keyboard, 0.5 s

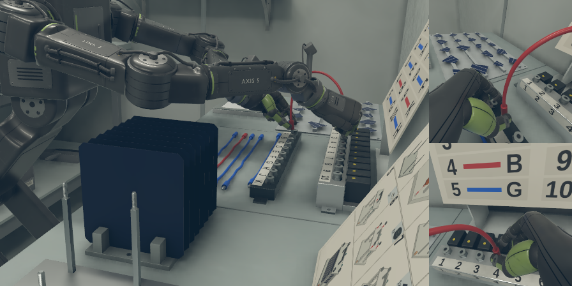R 310 300 1073, 25 73 64, 93 0 -37, 0, tips 15 36 124, 16 57 126, 6 45 62, -10 43 56, -22 41 51. L 203 324 1198, 66 69 -30, -53 13 -84, 7, tips 15 -31 124, 16 -62 126, 6 -44 74, -10 -40 66, -21 -39 59. Base. Camera 391, 1 31 95, 100 -2 0

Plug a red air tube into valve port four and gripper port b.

L> x7 thumb 1 -4 -1 index 1 6 -1 middle 0 0 -1 ring 0 0 -1
